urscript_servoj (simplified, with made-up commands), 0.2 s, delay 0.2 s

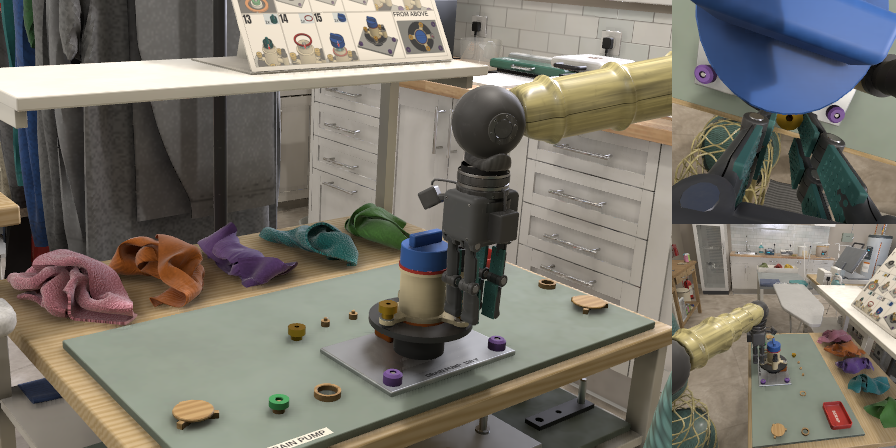R joints 149 54 48 127 -59 -80 68, 537 -238 108, 0 0 -100, -17 -99 0, 24. Torso joints 405. Camera -42 660 533, 64 -71 -30, -73 -68 3
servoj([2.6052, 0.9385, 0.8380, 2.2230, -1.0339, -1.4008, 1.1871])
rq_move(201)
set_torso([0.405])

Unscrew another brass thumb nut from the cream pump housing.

servoj([2.5138, 1.0093, 0.9456, 2.2160, -1.0806, -1.4766, 0.3609])
rq_move(219)
set_torso([0.406])
